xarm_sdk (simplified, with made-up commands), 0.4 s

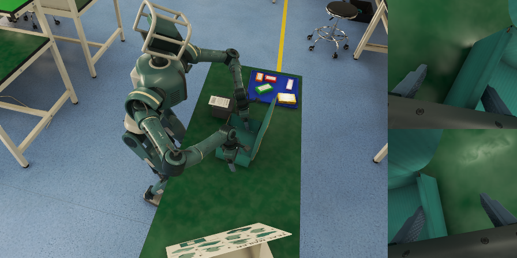R 490 -160 77, 32 4 -95, 1 -100 -4, 93. L 481 158 25, 36 0 -93, 25 -96 9, 85. Base. Camera 546 -976 1215, -21 62 -76, 93 35 3
right.set_servo_cartesian([490.1, -159.5, 76.8, -177.3, -18.5, -0.5])
right.set_gripper_position(716)
left.set_servo_cartesian([480.8, 158.0, 25.1, 174.4, -20.2, 16.5])
left.set_gripper_position(659)
base.move(0.0, 0.0, 0.0)

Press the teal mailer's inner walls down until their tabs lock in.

right.set_servo_cartesian([492.1, -145.6, 92.6, -177.3, -18.5, -0.4])
right.set_gripper_position(715)
left.set_servo_cartesian([481.0, 158.0, 48.3, 174.4, -20.3, 16.6])
left.set_gripper_position(658)
base.move(0.0, -0.2, 0.0)
